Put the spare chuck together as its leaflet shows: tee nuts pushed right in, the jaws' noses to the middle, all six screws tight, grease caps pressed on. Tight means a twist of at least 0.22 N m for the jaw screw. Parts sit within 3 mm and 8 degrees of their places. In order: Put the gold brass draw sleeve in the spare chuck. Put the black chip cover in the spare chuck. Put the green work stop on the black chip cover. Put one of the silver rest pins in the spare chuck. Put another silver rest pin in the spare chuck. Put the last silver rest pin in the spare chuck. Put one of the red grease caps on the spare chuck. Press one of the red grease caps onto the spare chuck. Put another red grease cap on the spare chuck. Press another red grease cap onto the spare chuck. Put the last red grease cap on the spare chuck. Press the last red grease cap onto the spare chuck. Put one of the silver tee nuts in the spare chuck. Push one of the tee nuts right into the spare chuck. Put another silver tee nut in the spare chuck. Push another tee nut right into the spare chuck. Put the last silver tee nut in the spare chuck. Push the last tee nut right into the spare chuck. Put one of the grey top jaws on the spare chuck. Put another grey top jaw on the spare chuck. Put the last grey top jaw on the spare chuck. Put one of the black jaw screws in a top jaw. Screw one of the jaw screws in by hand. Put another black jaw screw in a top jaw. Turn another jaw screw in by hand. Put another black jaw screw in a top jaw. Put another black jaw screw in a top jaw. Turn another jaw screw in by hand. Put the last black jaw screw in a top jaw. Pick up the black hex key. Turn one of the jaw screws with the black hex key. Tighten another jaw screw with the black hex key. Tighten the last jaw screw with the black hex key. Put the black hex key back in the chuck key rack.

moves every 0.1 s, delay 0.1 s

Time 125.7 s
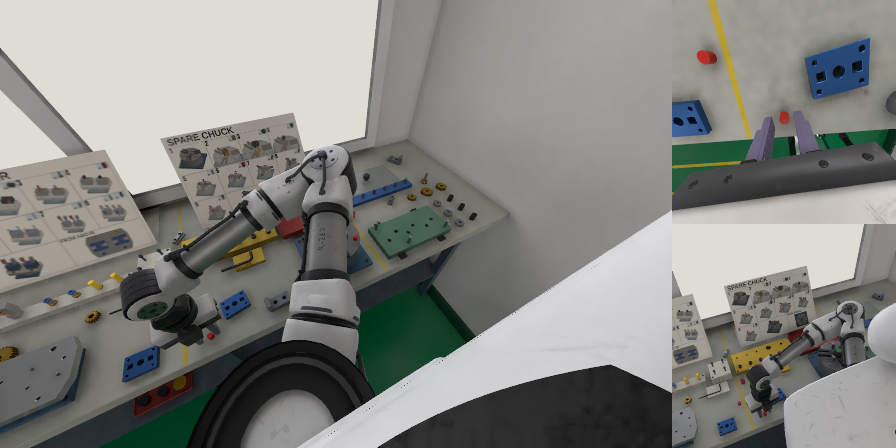C549 R423647293499600500583500556028e497563339 E474549

hold
R500501500
hold
R500500500500500500472
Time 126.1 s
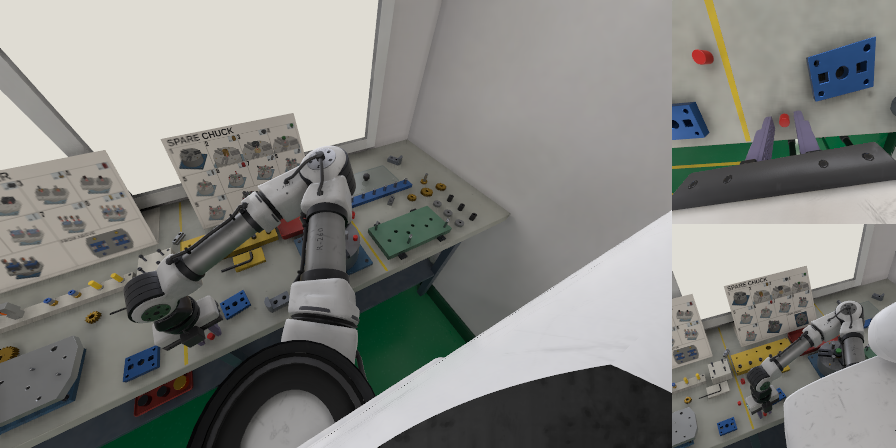C549 R422648293499600500583501556028e496563339 E474549

hold
hold
hold
hold
hold
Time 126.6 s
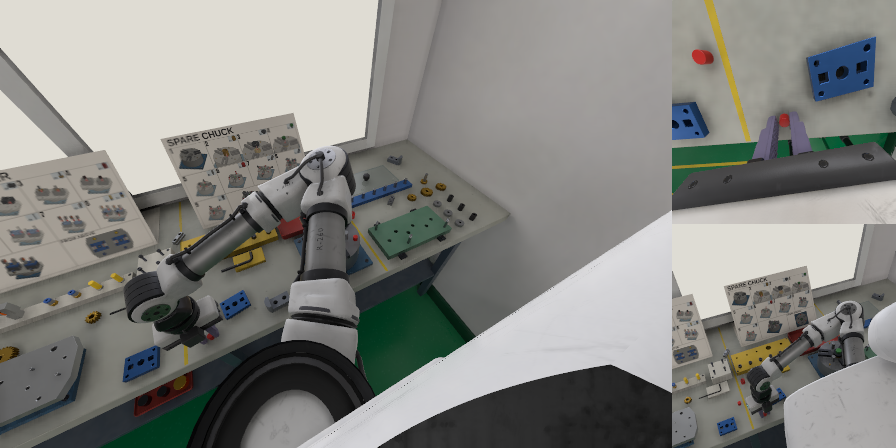C549 R422648293499600500583501556013e496563339 E474549

hold
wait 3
R500493500
R500485500
R501476501
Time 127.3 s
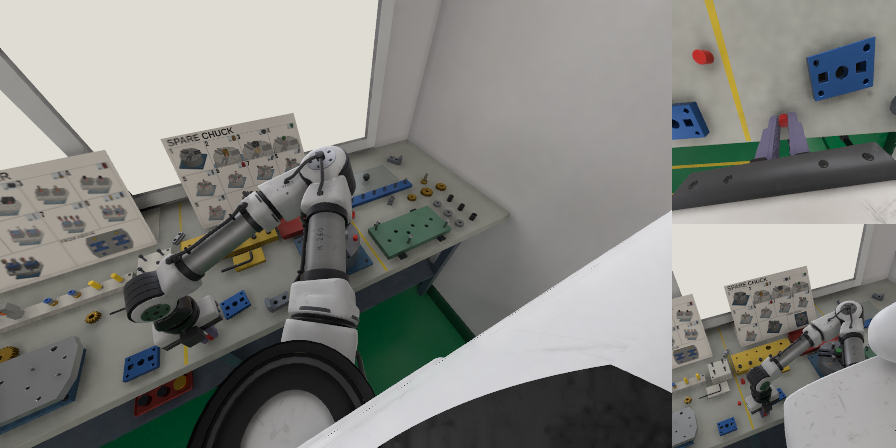C549 R422646293499600500583501556013e497562338 E474549

R501470501
R504467504500502499500e512480495
R508466507500505499500
R514466511500508500500
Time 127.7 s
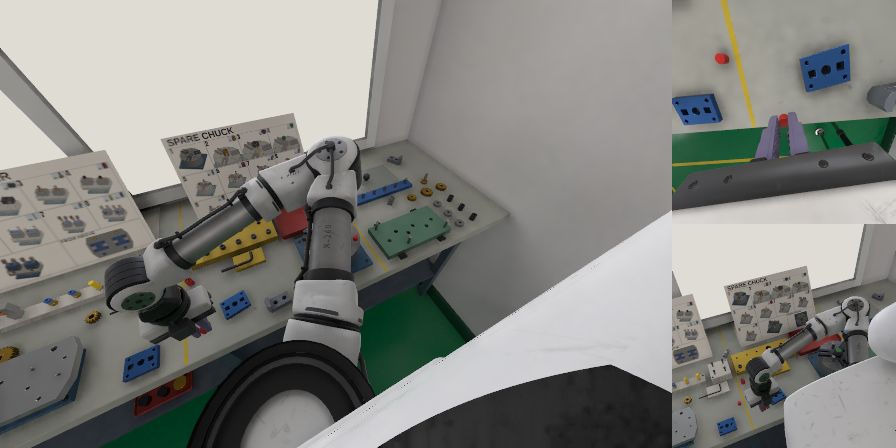C549 R424633294500600501584500554013e502554336 E474549

R519466514500511500500
R523469517500513500500
R525473518500513500500e540486485
R529479521500513499500
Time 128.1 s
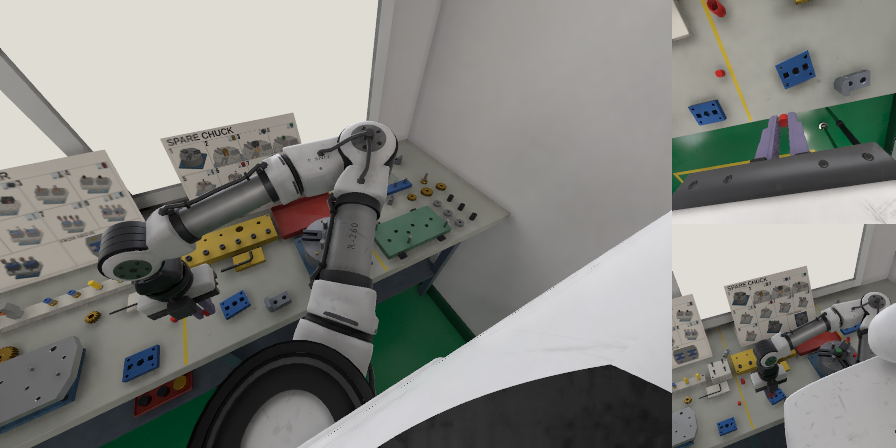C549 R433618301499600501593501538013e518548331 E474549

R531485523500514499500
R533492524500515500500
R535497526500514500500e545502476
R536499527500514500500
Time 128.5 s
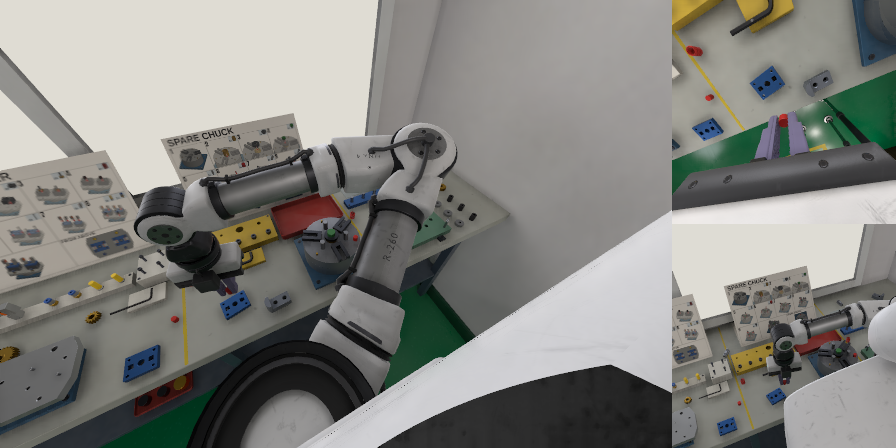C549 R445614310499600501598501521013e537548322 E474549

R536499528500515500500
R536499527500515499500
R537500527500514499500e531502473
R536499527500514500500
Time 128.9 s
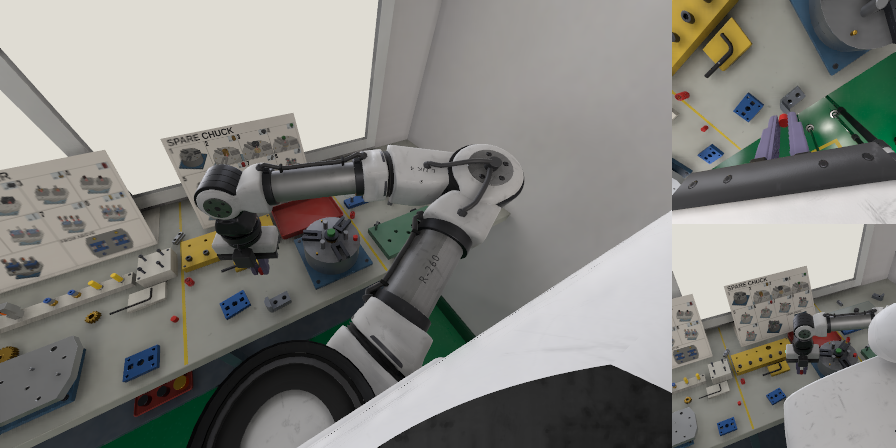C549 R461613321500600500600500499013e552550311 E474549

R536499527500515500500
R536499527500515499500
R535500526501514499500e518501477
R531502523501514500500
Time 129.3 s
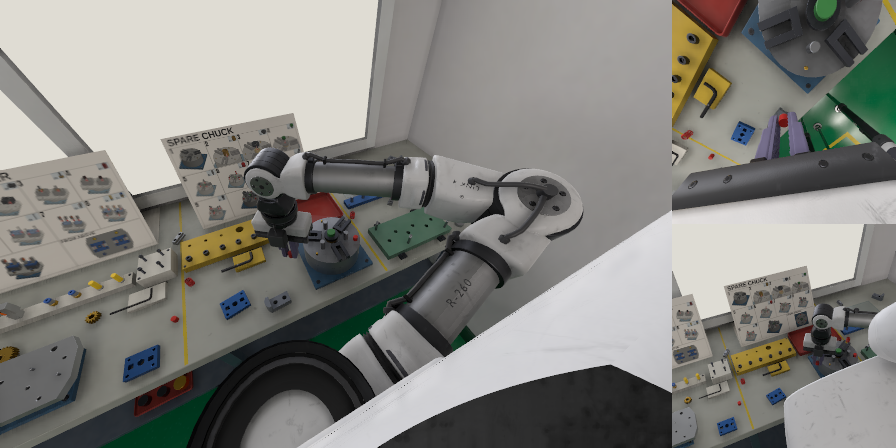C549 R476613333500600500598500478013e562552300 E474549

R526505519500513500500
R518510514500508500500
R511515509
R505519504
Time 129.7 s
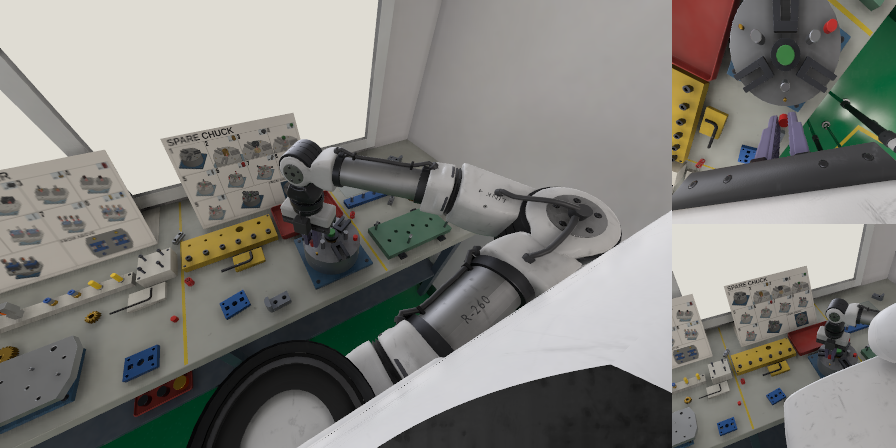C549 R486616340500600501593501464013e566554296 E474549

R502520501e500506502
R500516500
R499509500
R500504500
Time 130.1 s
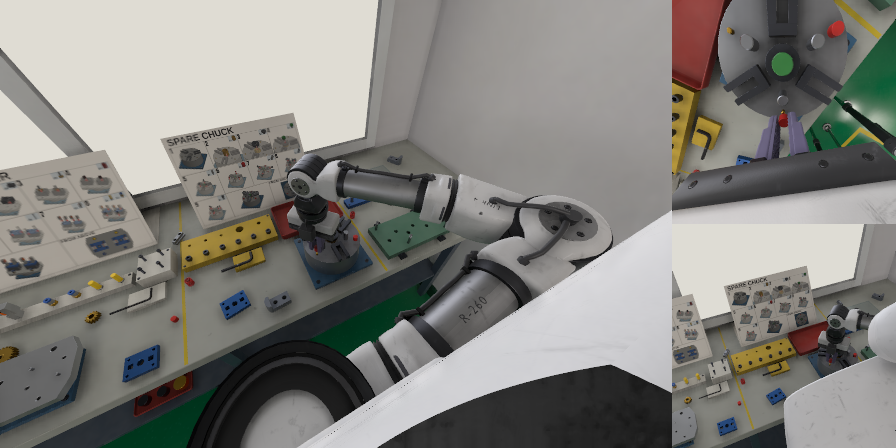C549 R487623340500600501593500464013e566557297 E474549

hold
hold
hold
R499501500
R498502500
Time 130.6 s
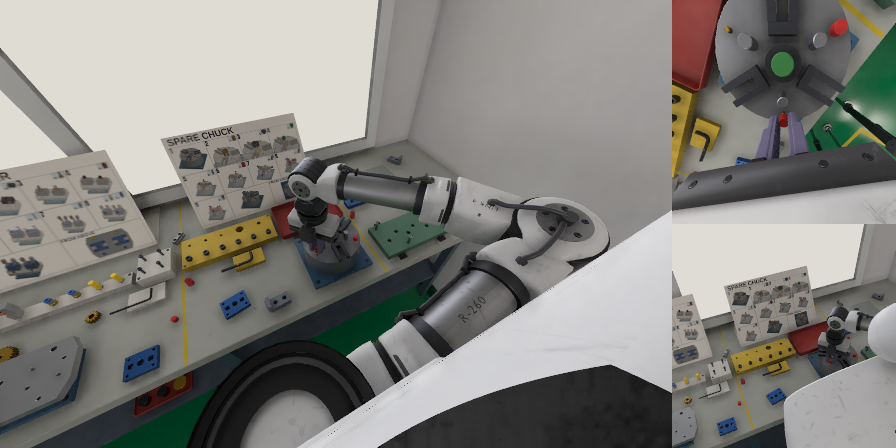C549 R487624340500600501593501464013e566557297 E474549

R499503499
R499504499
R500504500
R500505501
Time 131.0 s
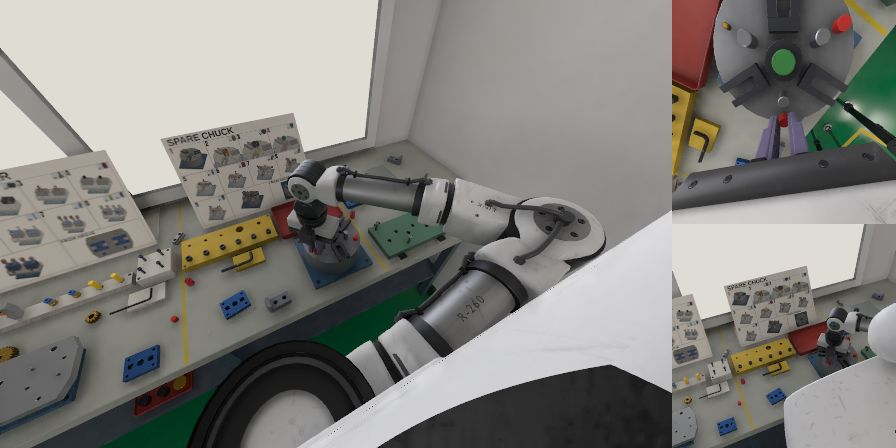C549 R487626340500600501593501464013e566558297 E474549

R500505501
R500504500
R499504499
R499504500
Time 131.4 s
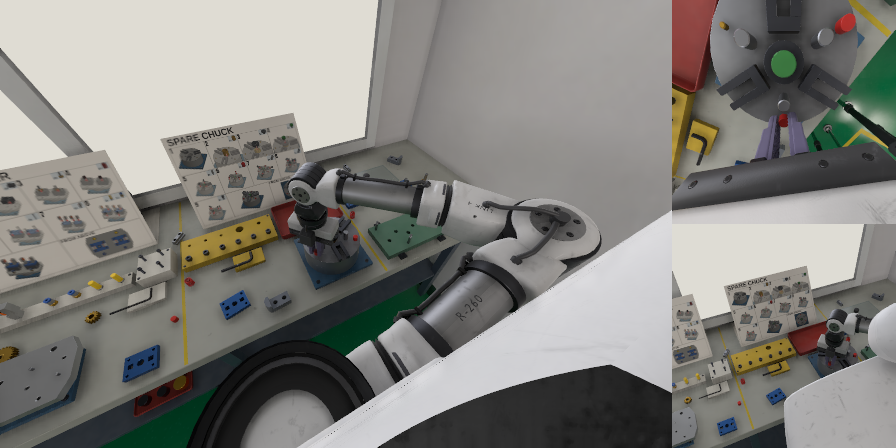C549 R487627340500600501593500464013e566559298 E474549

R499503500
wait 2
R500500499500500500514
R500500499500500500508
hold
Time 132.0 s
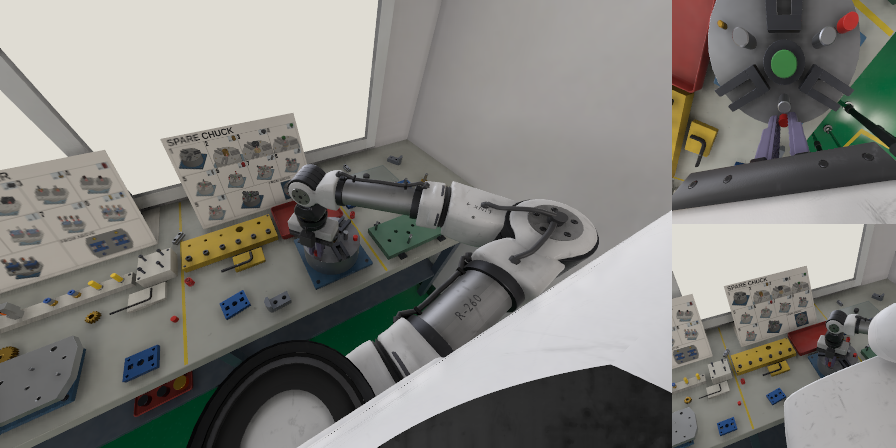C549 R487628340500600501593500464013e566559298 E474549

hold
hold
hold
R500499501
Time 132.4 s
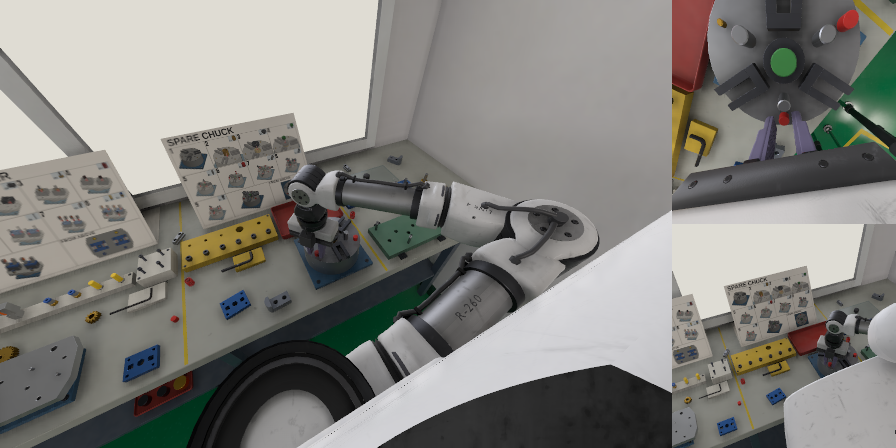C549 R487628340500600501593500464021e566559298 E474549

R500497501
R500494500
R500491500
R500489500
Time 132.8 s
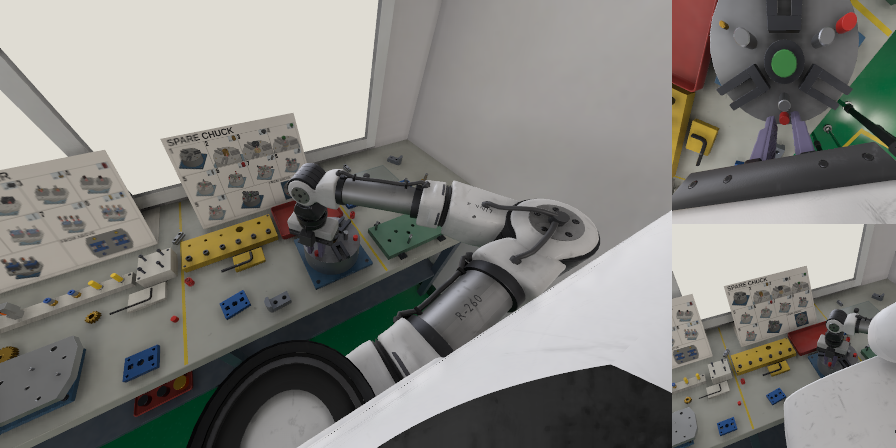C549 R487626340500600501593500464021e566558297 E474549

R500493500
hold
hold
R500500500500500500479
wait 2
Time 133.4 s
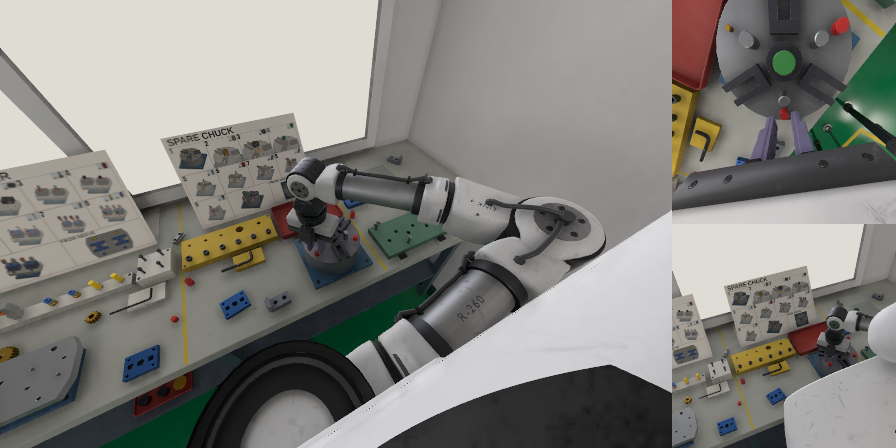C549 R487624340500600501593500464021e566557297 E474549

hold
hold
hold
R500501500
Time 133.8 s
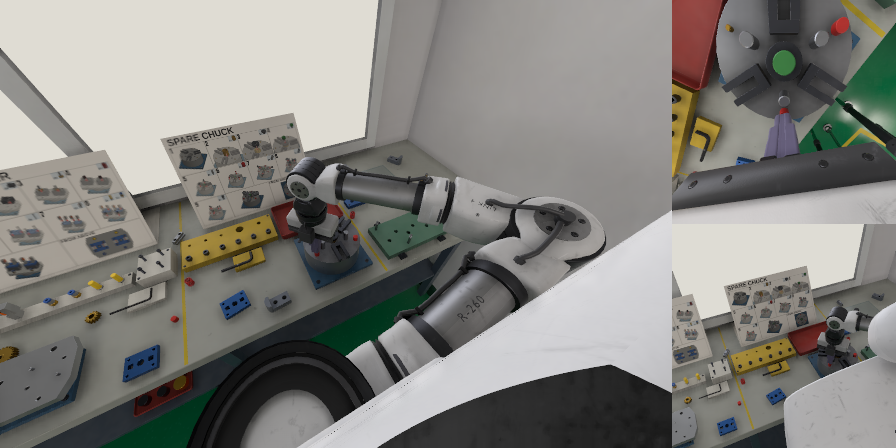C549 R487624340500600501593500464000e566557297 E474549

R500503500
R500506500
R500506500
R500506500
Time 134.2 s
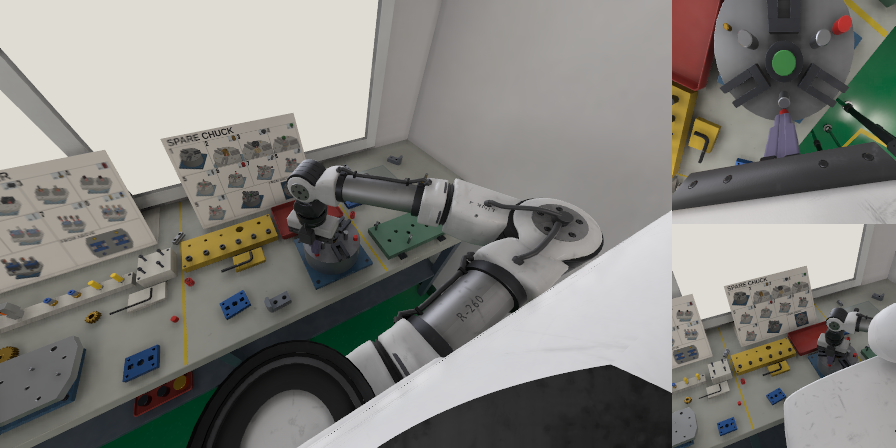C549 R487626340500600501593500464000e566558297 E474549

R500505500
R500505500
R500507500e499499501
R500508500
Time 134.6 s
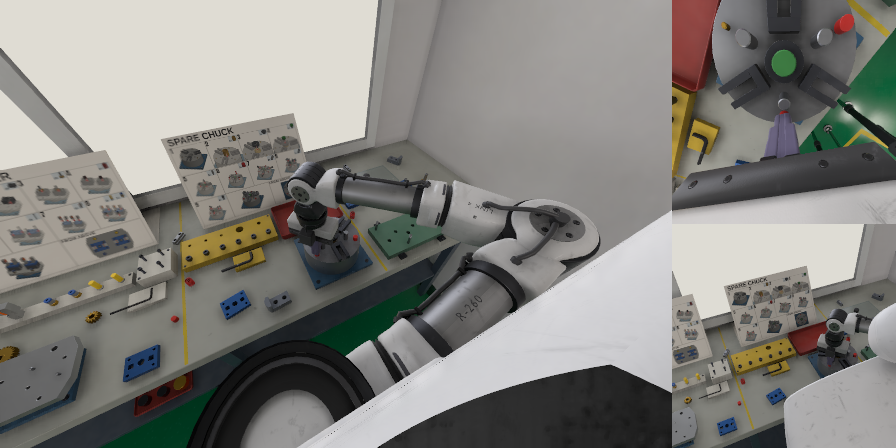C549 R487627341500600501593501464000e566559298 E474549

hold
hold
R500503500
R500498499499500500528
R500492499
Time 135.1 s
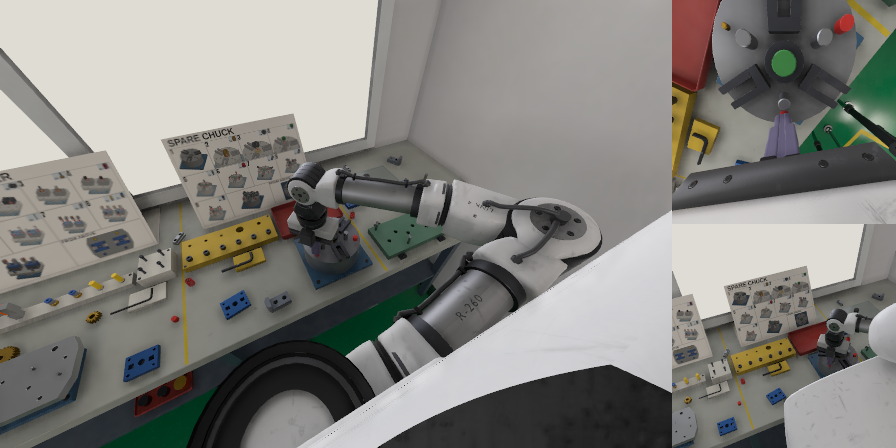C549 R487627340500600501593500464000e566558298 E474549

R500486500
R500485500
R500487500
R500493500
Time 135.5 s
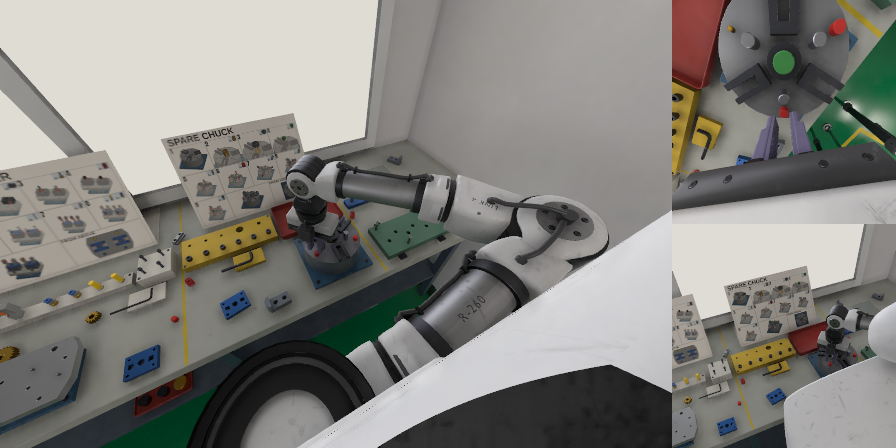C549 R487621340500600501593500464028e566556297 E474549

hold
hold
R500493500
R498486500
